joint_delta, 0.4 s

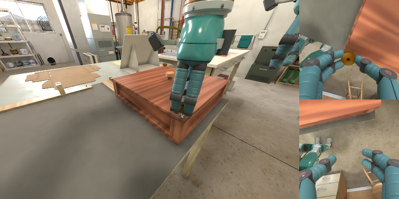R joints 41 135 -48 131 118 -59 101, 250 -450 203, 0 0 -100, 7 -100 0, 50, tips 0 -34 146, 12 33 147, -12 33 147. L joints 116 2 -89 81 -77 73 41, 303 -199 127, 0 0 -100, 53 -85 0, 18, tips 0 18 145, 12 -17 146, -12 -16 146. Torso joints 476. Base. Head -30 32. Camera 185 -45 250, 73 -42 -53, -50 -87 0

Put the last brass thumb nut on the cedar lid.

R500501500500500500499499t500500500i500500500m500500500 L501499501502500500503485t500485494i500513496m500510496 B500500500 E501500
